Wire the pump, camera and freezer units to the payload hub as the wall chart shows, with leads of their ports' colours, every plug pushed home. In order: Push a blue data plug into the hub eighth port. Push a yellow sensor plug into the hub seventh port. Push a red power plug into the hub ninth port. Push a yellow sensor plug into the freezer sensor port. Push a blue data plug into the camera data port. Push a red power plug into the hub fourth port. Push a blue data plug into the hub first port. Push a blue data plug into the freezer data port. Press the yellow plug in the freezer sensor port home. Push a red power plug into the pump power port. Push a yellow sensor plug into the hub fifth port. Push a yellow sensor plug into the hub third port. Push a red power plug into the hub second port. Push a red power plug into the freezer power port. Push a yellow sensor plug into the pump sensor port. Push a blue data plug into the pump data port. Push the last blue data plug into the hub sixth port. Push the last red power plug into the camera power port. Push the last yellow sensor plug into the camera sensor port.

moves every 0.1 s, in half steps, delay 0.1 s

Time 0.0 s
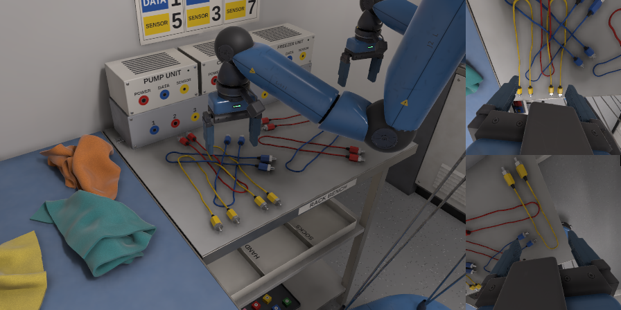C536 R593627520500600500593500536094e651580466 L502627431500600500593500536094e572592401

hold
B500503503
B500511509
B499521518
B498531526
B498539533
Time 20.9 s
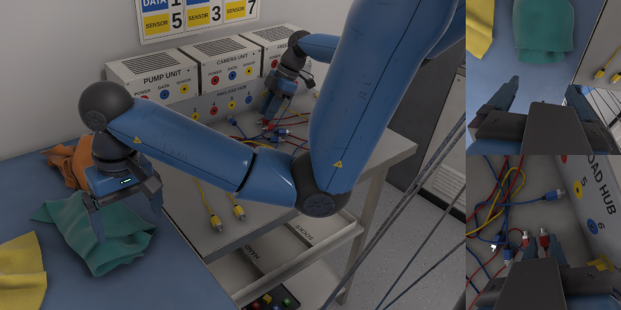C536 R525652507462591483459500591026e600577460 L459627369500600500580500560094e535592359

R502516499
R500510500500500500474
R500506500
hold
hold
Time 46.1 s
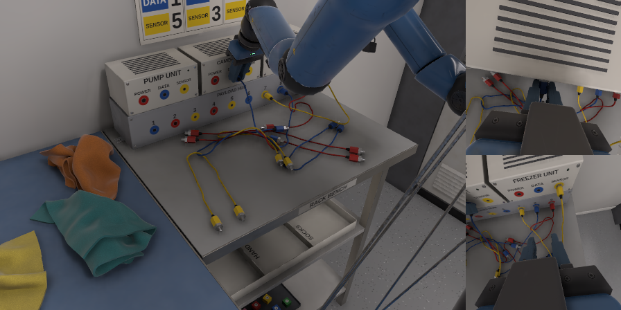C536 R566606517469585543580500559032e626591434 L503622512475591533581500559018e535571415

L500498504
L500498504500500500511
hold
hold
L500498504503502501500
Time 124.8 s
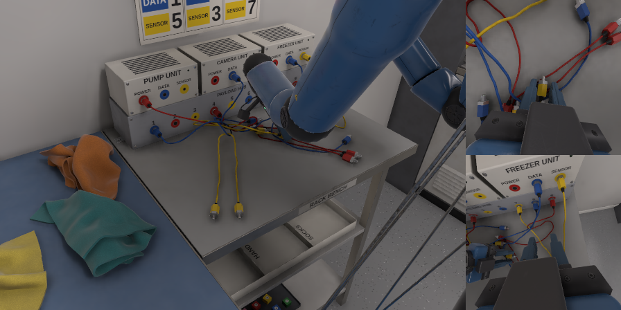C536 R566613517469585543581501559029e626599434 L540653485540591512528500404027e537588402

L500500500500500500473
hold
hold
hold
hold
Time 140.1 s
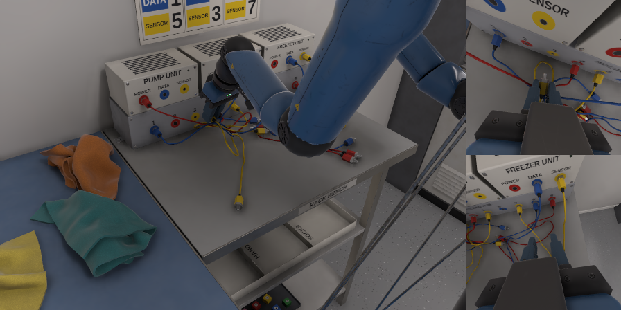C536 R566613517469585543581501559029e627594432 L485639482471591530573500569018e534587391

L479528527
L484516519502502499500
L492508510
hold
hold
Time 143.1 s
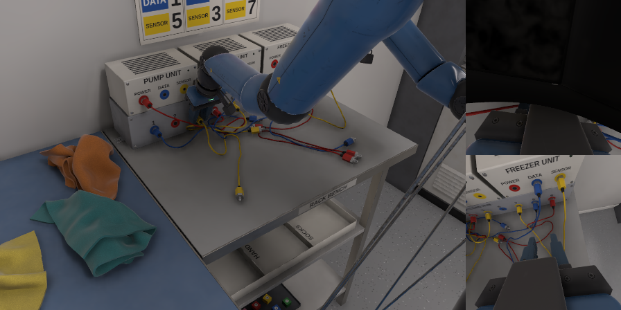C536 R566613517469585542581501559029e627594432 L476646493475590534581500559029e526579402

R529472520500500500540 L538458451500526500500
R526474519502500499540 L551470431500548500494
R521478515502500499534 L561486416500566500500
R515484509 L566496412500576500500
R508492505 L574500422499580498500
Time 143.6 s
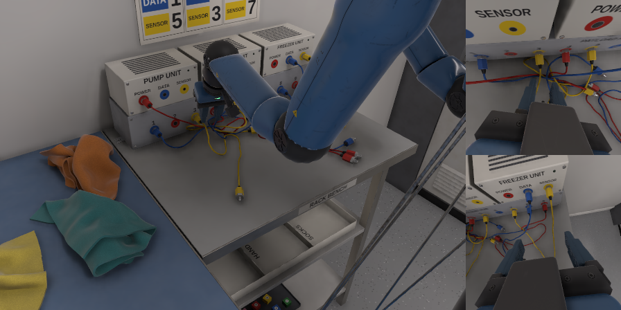C536 R573607522468585543580500559089e627593435 L487638478487590541596500529029e533589384

L582500438499582498500
L594502461499584498500
L606502482499584498500
R501500502 L613500494499582498500
L616500497500582500500
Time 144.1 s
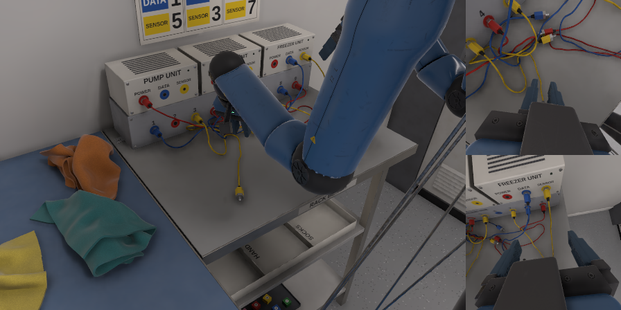C536 R574606523469585543581500559094e627593436 L511637464520590538589500454023e539593373

L616500497500582500500
L615500495499582498500
L614498498499582498500
L614498498499584498500
L616498497499582498500
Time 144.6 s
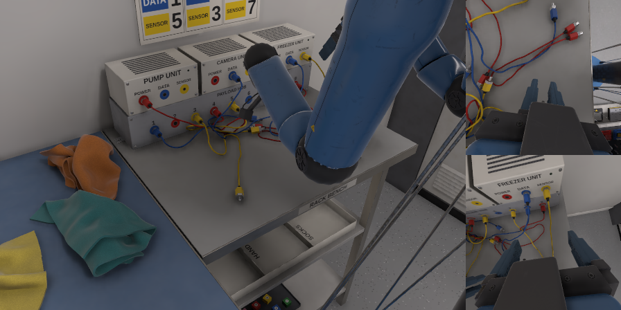C536 R574606523469585543581500559094e627593436 L543637463540591513531500405023e542592379

L614500498499580498500
L605502499500576500500
L592504497500570500500
L569510497499558498500
L544518499499546498500
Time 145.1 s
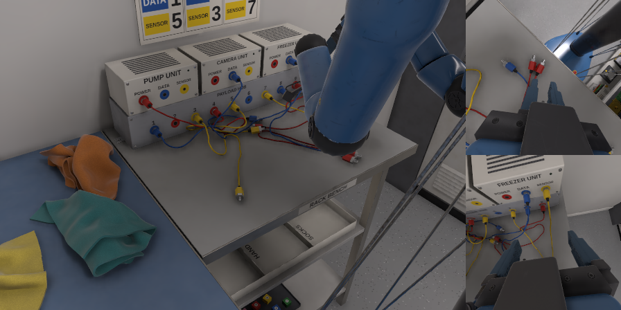C536 R574606523469585543581500559094e627593436 L572638463538591482459500409023e549587393

L522526498502536499500
L506526499502526499500
L500516500
L498504501500502500500
L500500500
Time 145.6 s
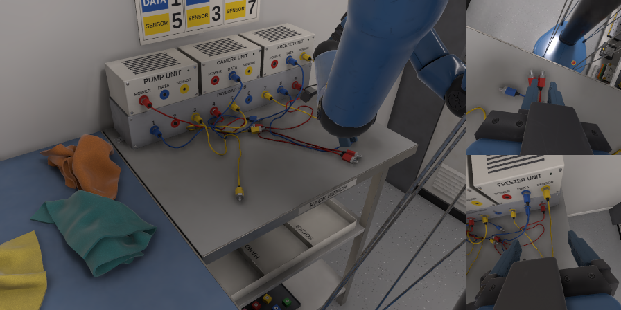C536 R574606523469585543581500559094e627593436 L578644463532590471433500426023e552584400

hold
L503500498
R500500500 L516506488500498500500
L532512476500494500500
L536514471500494500500
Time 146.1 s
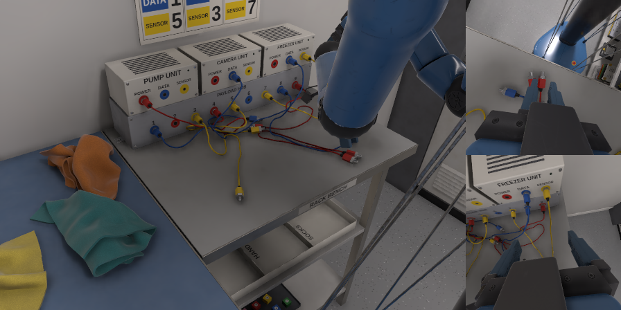C536 R574606523469585543581500559094e627593436 L580644462532590472434500425023e553584399

L533514473500494500500
L525518480
L514520489500498500500
L505514497500498500500
hold
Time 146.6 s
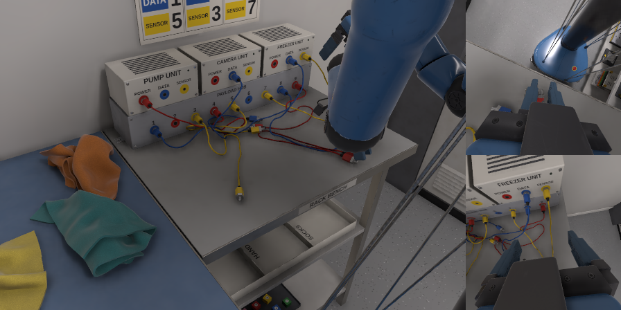C536 R574606523469585543581500559094e627593436 L587649456533591473437500422023e554587393

hold
hold
L501500497
L501504497
L500508500
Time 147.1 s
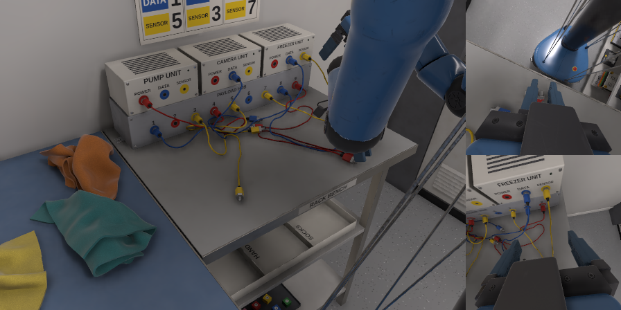C536 R574606523469585543581500559094e627593436 L587650456533591473438500422023e554587393

L501510502
L500512500
L500512500
L500510500
L498510501
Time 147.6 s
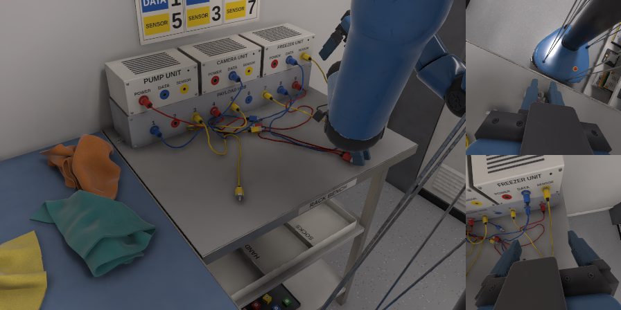C536 R574606523469585543581500559094e627593436 L587653456533590473438500422023e554587394

L497508502
L493504504
L491502505
L493502507
L493500507
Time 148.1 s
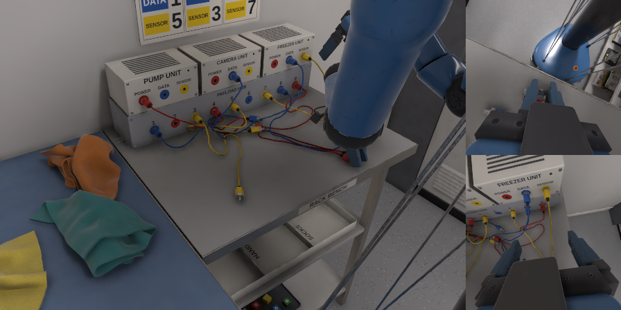C536 R574606523469585543581500559094e627593436 L586655457533590473438500422023e554586395

L491500508
L491500508
L490500506
L491500505
L493500507
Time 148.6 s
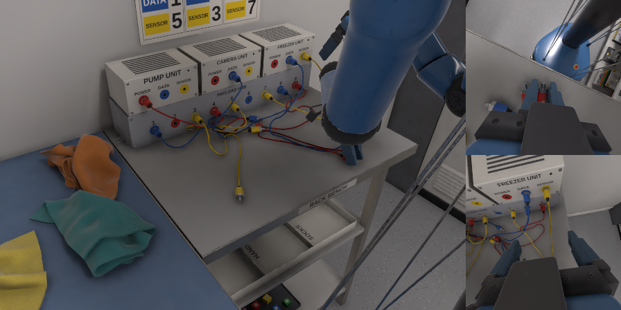C536 R574606523469585543581500559094e627593436 L583655459533590473438500422023e554585397

L493500507
L491500505
L491498508
L491498508
L490500506
